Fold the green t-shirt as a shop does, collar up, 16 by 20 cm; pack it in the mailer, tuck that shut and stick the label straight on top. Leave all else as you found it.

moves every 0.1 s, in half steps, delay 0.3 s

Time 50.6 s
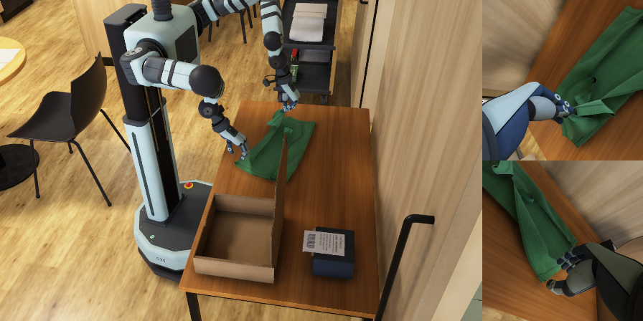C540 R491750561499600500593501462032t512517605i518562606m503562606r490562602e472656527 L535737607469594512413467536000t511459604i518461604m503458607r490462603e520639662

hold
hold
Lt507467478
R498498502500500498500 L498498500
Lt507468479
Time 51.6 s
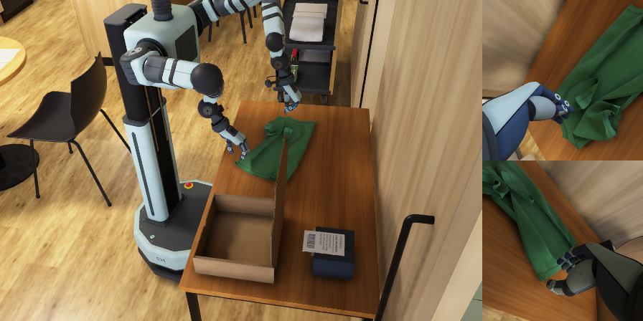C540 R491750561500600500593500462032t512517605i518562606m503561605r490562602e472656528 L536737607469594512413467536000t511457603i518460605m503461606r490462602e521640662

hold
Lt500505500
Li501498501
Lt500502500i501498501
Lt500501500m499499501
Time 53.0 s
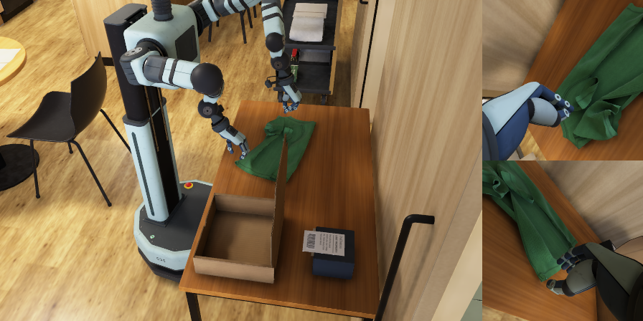C540 R491750561500600500593500462032t512517605i518562606m503561605r490562602e472656528 L536737607469594513413466536000t511460602i520460605m502459605r490458602e521640661

R502502508e510484520 L488498502496500492500t498528501i501474502m499476501r499480501
R504502510 L486498504496500492500t500522501i500479501m501482500r499483499
R502502510 L484500504496498490500t501512500i498487498m501489498r501489499
R502502510 L482502504496498488500r501494499
R504504510 L480506504496500486500t502501500i498496497m501498499
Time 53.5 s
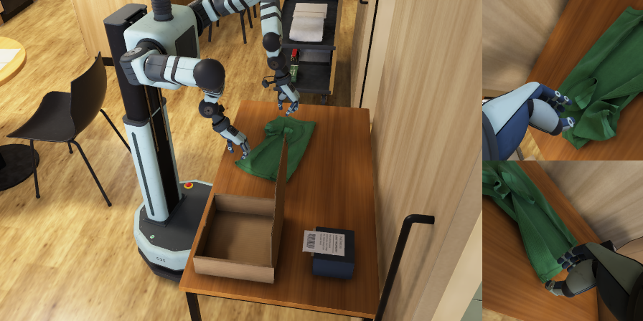C540 R492751562500600500593500462037t513514605i518563606m503564605r490565602e474654531 L534737607473596511412471537028t509481603i522441609m501440607r489443604e520639662

R504506510 L480506502494500484500i499499498m501500500
R504506510 L478508504494500484500t501499501i499500499
R502506508 L476510504494500484500t501499501i499501500
R502508506 L476510504494500484500
R502510504498500500500 L478512504494500482500i499501500
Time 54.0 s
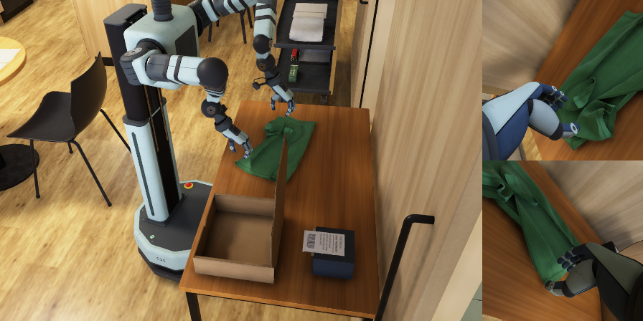C540 R493752564500600500593500462037t513514605i518564606m503565605r490565602e476655534 L530739608485599505408484537043t511489603i519433606m503433605r490434602e520639661

R502512504 L480514504494500482500t501499500
R500514504 L478516504494500482500
R500514504 L478518504494500482500
R498512502 L478520502494500484500
R498512502 L480524502494500484500
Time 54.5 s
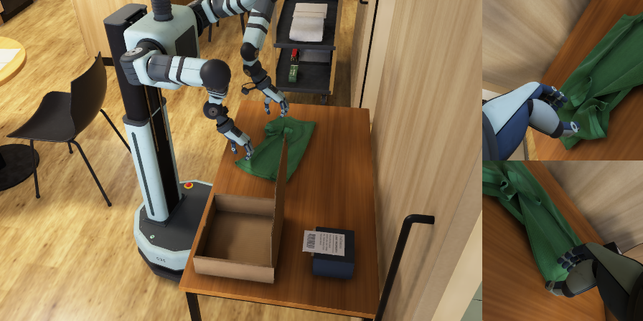C540 R494755565500600499593500462037t513514605i518564606m503565605r490565602e478657536 L525743609501600499407501537041t512488604i518434606m503434606r490434602e519641653

R498512502 L480530502494500486500e479544428
R498510502 L484534502494502488500e471542426
R498508502 L490532502496500490500e473544440
R498508502 L494530502498500494500
R498508502 L496526502
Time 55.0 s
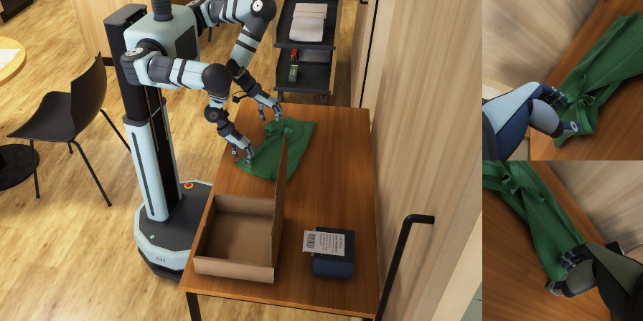C540 R495759565500600499593500462037t513514605i518564606m503565605r490565602e478661536 L521750609515599494408517537041t512487604i518434606m503434606r490434602e515650636

R498506502 L498522502
L498518502
Ri500501500
R498502502
hold
